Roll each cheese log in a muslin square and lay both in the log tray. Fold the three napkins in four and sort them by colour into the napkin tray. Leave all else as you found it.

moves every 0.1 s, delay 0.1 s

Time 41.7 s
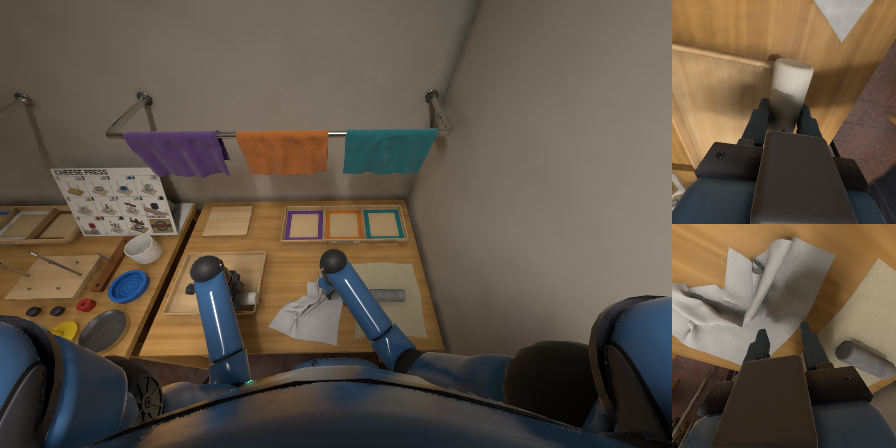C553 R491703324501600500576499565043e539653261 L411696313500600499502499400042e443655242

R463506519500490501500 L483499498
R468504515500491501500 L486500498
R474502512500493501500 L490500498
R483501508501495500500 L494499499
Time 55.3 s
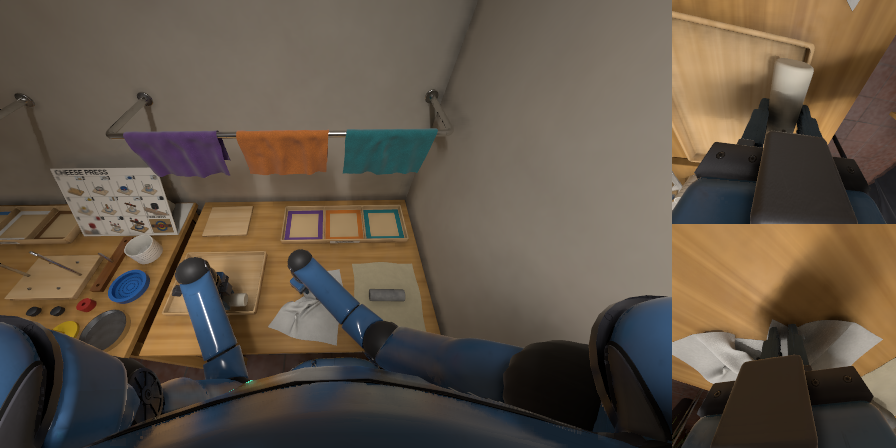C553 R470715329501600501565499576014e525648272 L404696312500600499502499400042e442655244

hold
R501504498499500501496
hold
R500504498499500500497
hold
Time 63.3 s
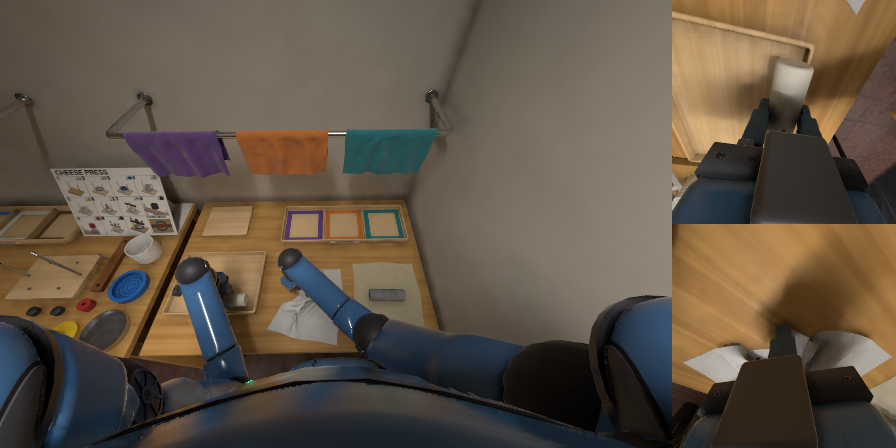C553 R459715332496600503565500576000e518643276 L404696312500600499502499400042e442655244

R487502512503500503500
R486502512503500504500
R487502512503500504500
R490502509
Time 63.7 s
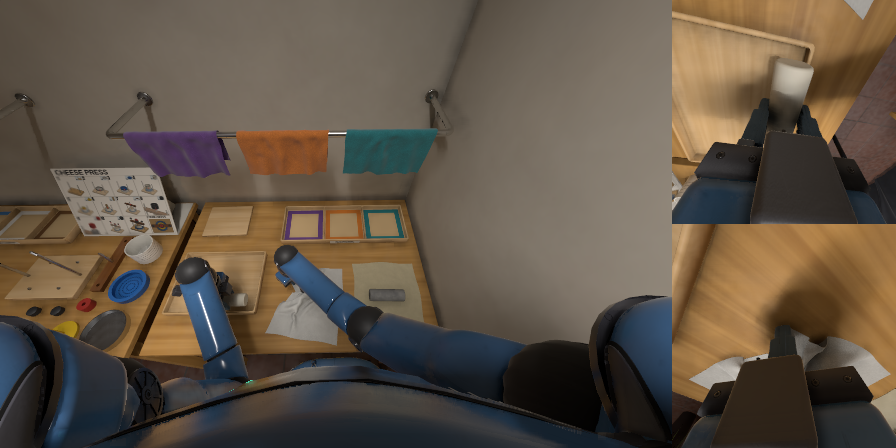C553 R453714338492599507565500576000e515640280 L404696312500600499502499400042e442655244

R493502506501500501500
R496502503501500501500
hold
hold
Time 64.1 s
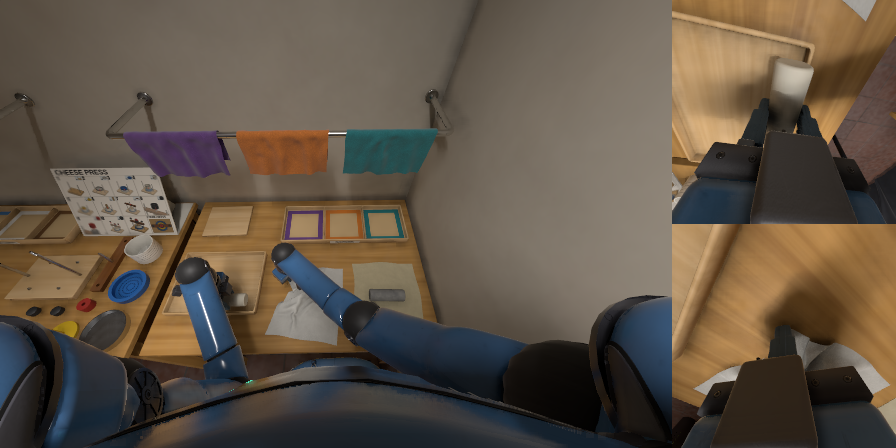C553 R451714340490599509565500576000e514639281 L404697312500600499502499400042e442655244

R499502502501500501500
R496502505502500502500
R491502508503500503500
R488502511504500505500
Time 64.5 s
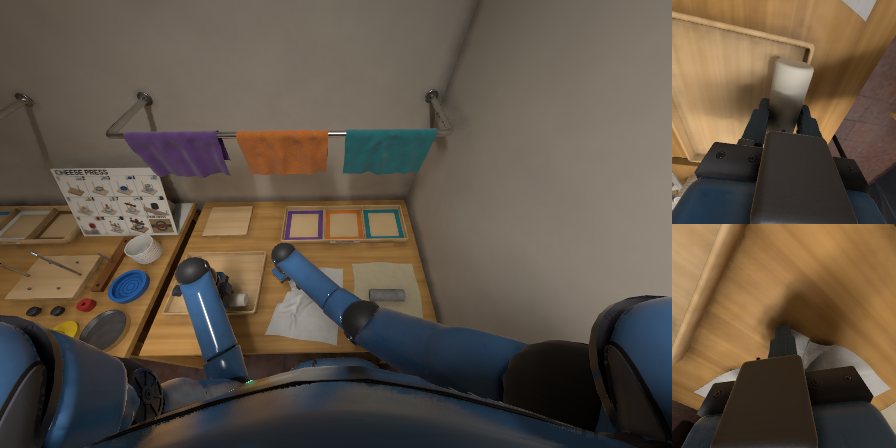C553 R449714341488599511565500576000e513639281 L404696312500600499502499400042e442655244

R487502513504500505500
R487502513505500505500
R486502513505500506500
R486502512505500506500
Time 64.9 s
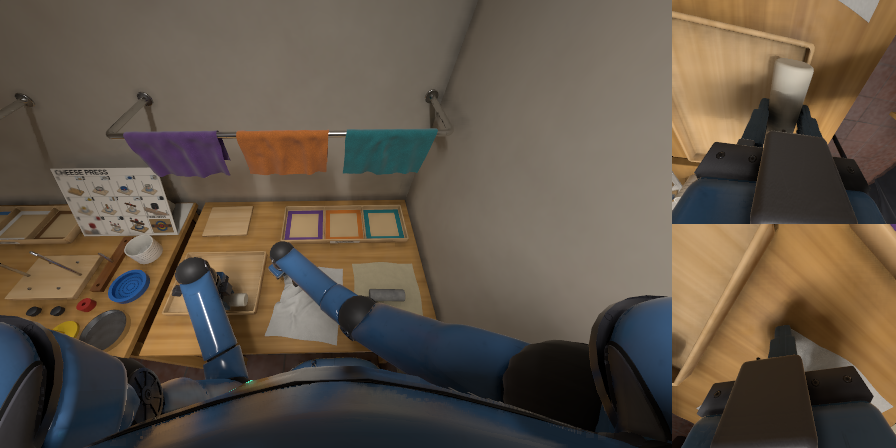C553 R442714347479596518565500576000e511636284 L404696312500600499502499400042e442655244

R486502513505500505500
R487502512504500505500
R490502509503500504500
R494502506502500503500
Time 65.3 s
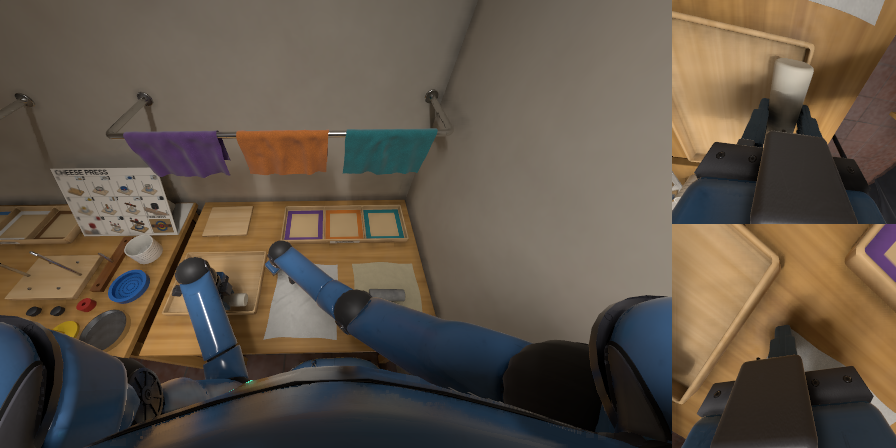C553 R437713352473593523565500576000e508633286 L404696312500600499502499400042e442655244

R498502503
hold
hold
R501499500500499499500
R502495499500498499500
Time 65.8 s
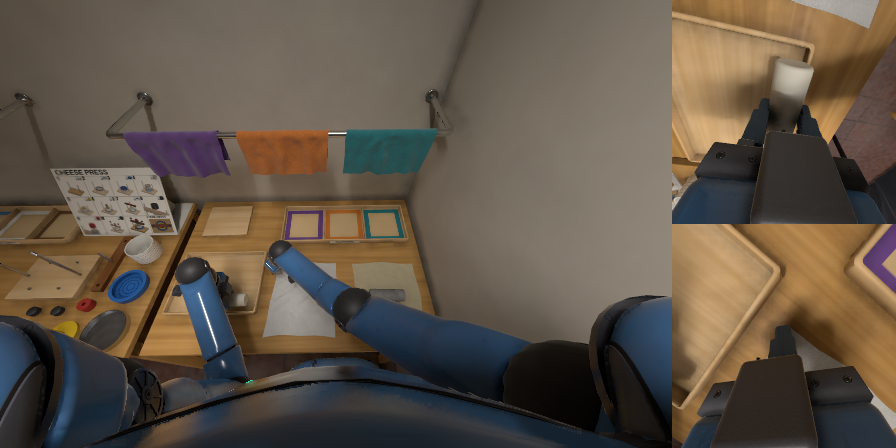C553 R436713353472593524565500576000e508633287 L404696312500600499502499400042e442655244

R503487498500496498500
R507481495499494497509
R516481488498492496500
R525484480498490495513
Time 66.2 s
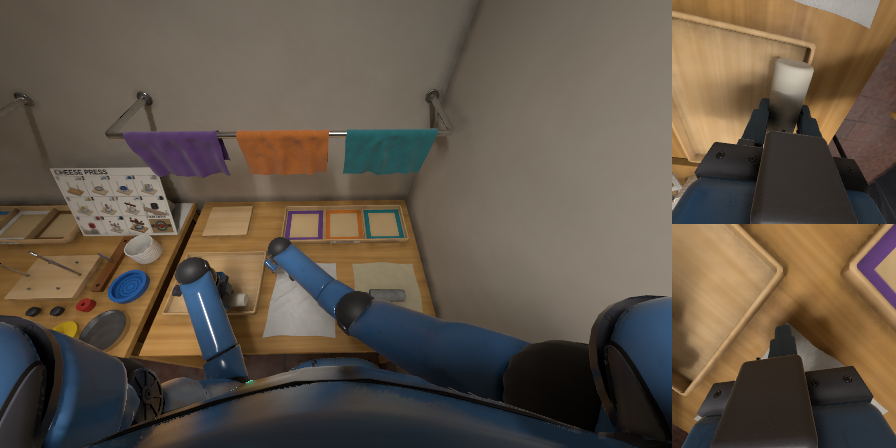C553 R438708352473594522560499580000e510635284 L404697312500600499502499400042e442655244

R532488476498490494500
R535492475498490494518
R536494473498491495500
R536495472498492495505
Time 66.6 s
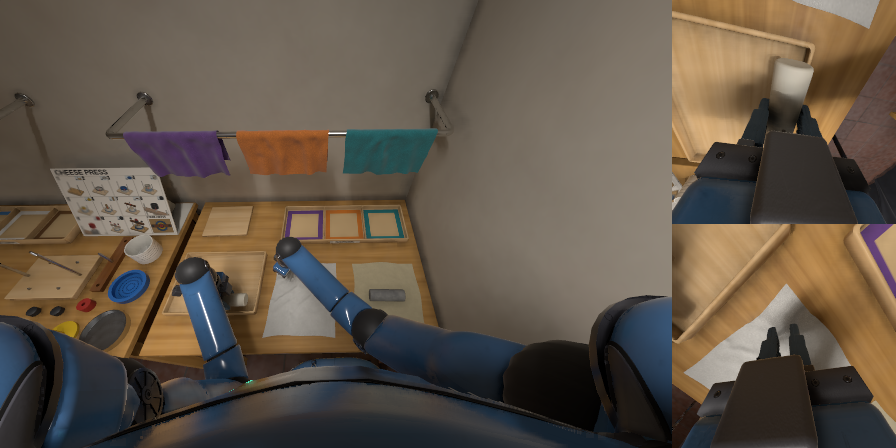C553 R453702341478597515546497589018e523646274 L404696312500600499502499400042e442655244

R536497471498492495500
R535499470498491495506 L501499500
R534500470498491495500 L506499501
R533501469498491495506 L513499502
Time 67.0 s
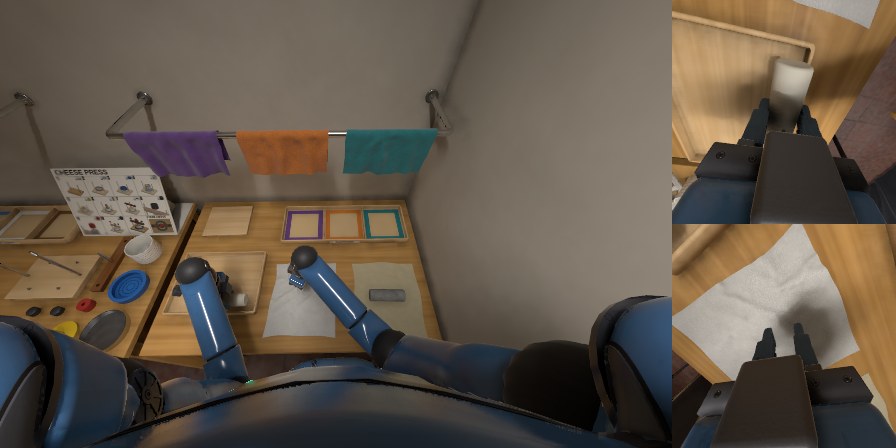C553 R466701329483598510535496593029e532651266 L404697312500600499502499400042e442655244

R532501468498490494500 L524500504
R531502467498490494505 L534500505
R530503465498490494500 L541500506
R530503465498490495506 L545500507
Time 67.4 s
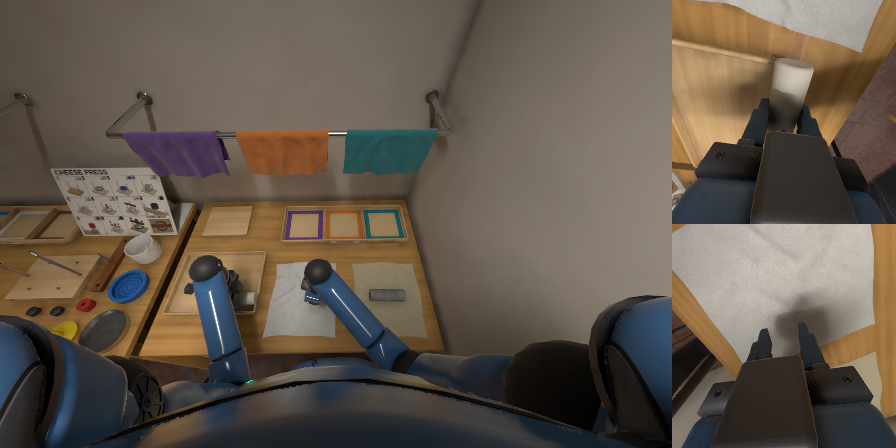C553 R482702313490599505519497598040e544655252 L417697314499600499502499400042e444655241

R528504466498491495500 L547500507500501499500
R525505467498491495503 L547501507
R520505472498492496500 L547501506
R516505478498494496500 L546502506
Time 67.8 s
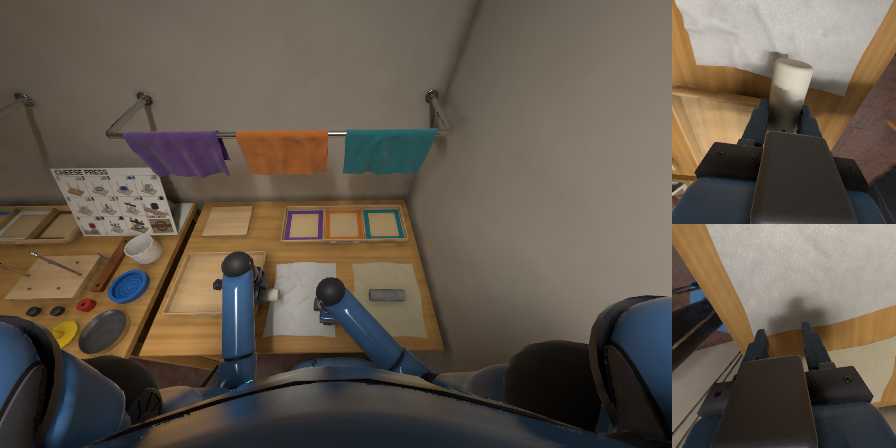C553 R493703299497600502505498600049e554655243 L437697317499600499501499400042e443655240

R510504486499496497500 L545503506
R506502492 L544506505500501500500
R503501496 L540513504
R501500498499500500504 L534518503
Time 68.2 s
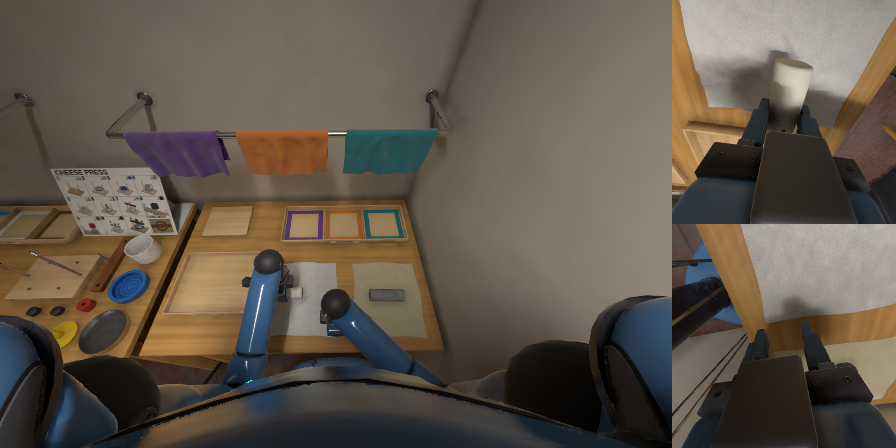C553 R497705293500600501500499600049e557655240 L456700320499600499500499400042e443655243

L523516502
L513511501
L506509501
R500500500500500500497 L502509500
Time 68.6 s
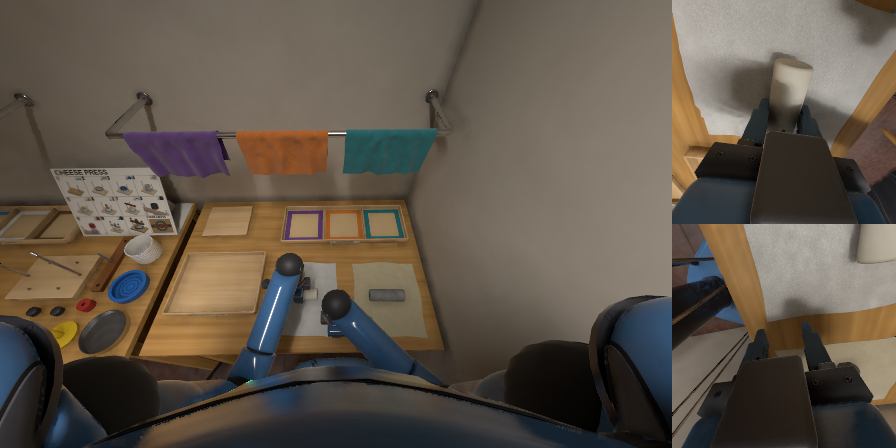C553 R497705293500600500500500600053e557655240 L465707320499600499500499400042e444655244

L500510500
R500500500 L500510500500500500516
L500506500
hold
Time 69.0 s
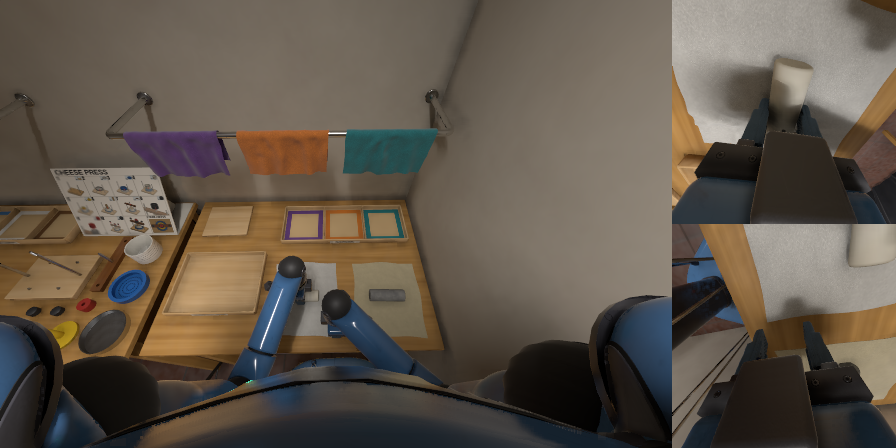C553 R497705293500600500500500600053e557655240 L465711320499600499500499400042e444655244

hold
hold
hold
hold
hold
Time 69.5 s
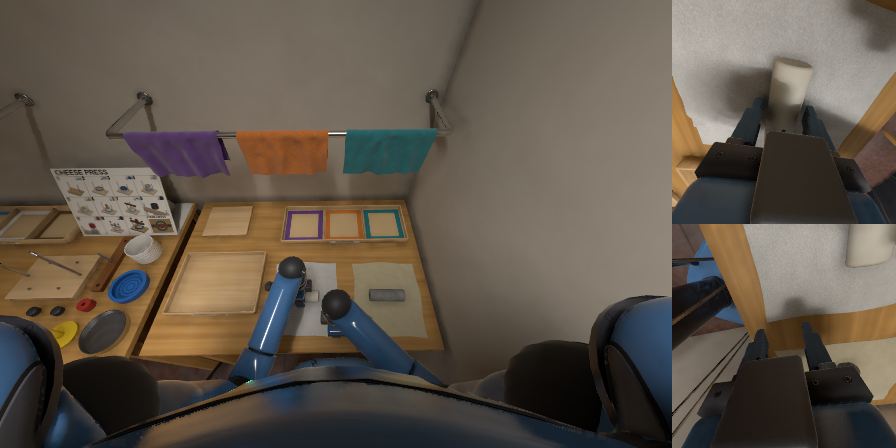C553 R497705293500600500500500600050e557655240 L465711320499600499500499400058e444655244

L500495500
L499489500500500500503
R499500501 L496480498
R497500501 L492475496500500500497
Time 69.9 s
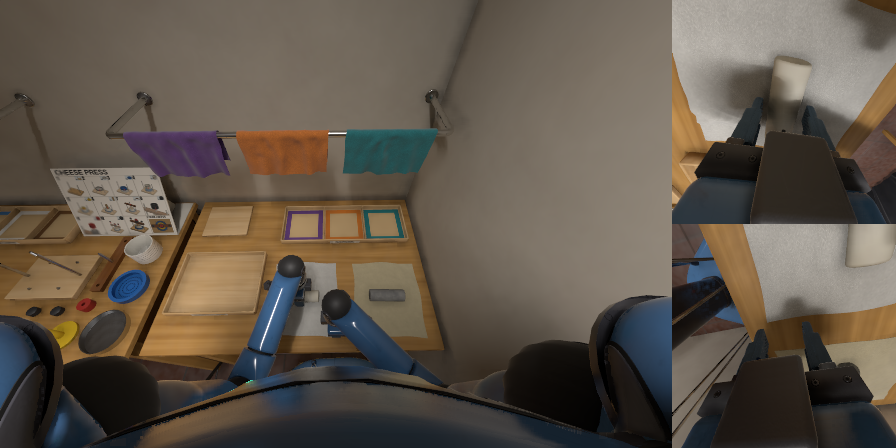C553 R497705293500600500500500600050e556655240 L465706320499600499500499400058e443655244

R494500502 L484484489
R491501502 L476496481500500500496
R489501502 L474501476
R488502501 L475502475
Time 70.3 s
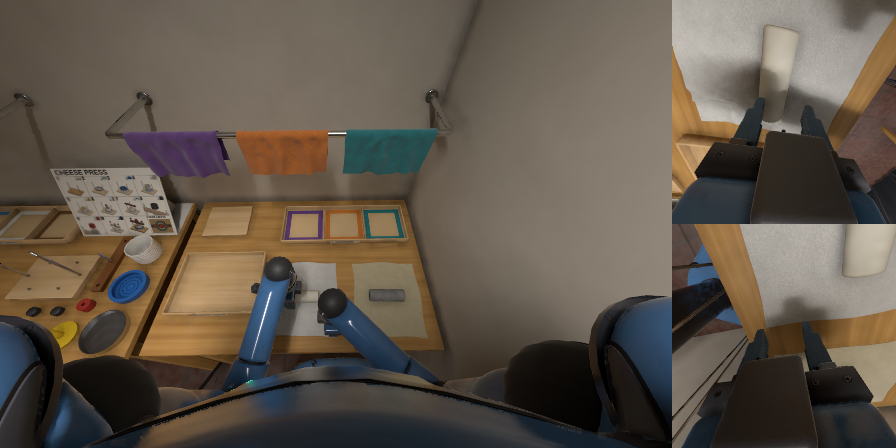C553 R494705294500600500500500600050e554655242 L456702313500600499500499400054e442655235

R486503502 L479504474
R485505503 L483507473500500500497
R485510504 L489514476500500500507
R486513506 L494520480
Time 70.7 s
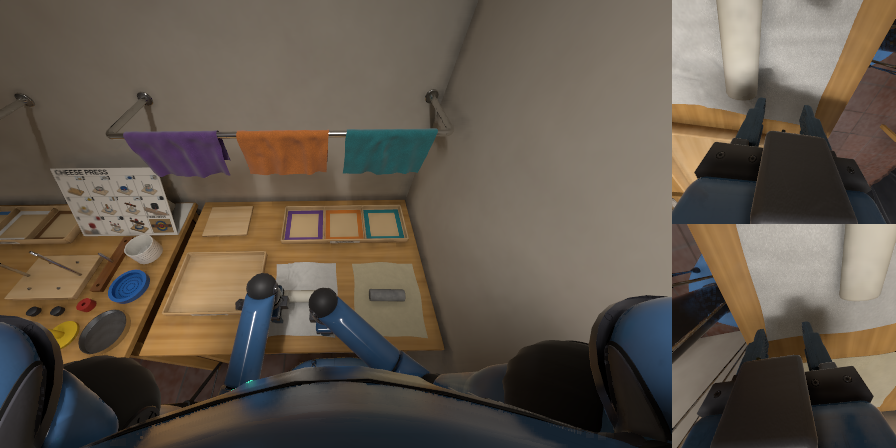C553 R487708295500600500500500600050e550655246 L448706302500600499500499400051e441653223

R489511505 L497518486
R493508503 L499512492
R497507501 L500509497
R500508500 L500508499
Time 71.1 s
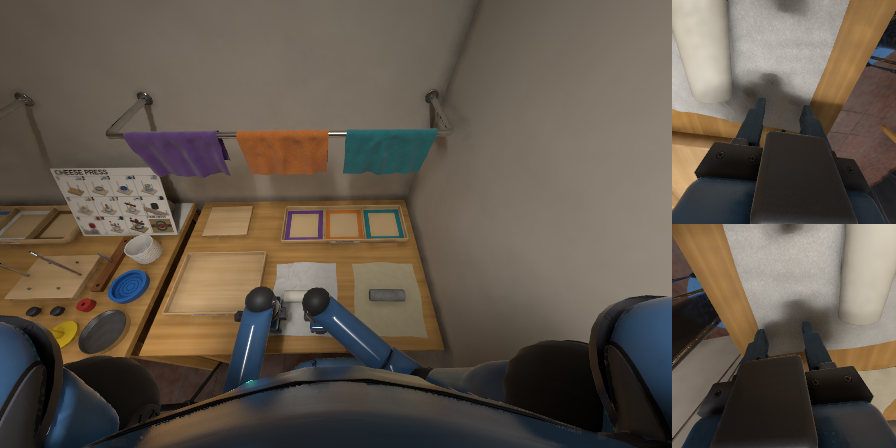C553 R484712297500600500500500600050e547655248 L447712298500600499500499400051e441652218

R500508500 L500508500
R500506500 L500507500
R500503500
L500501500
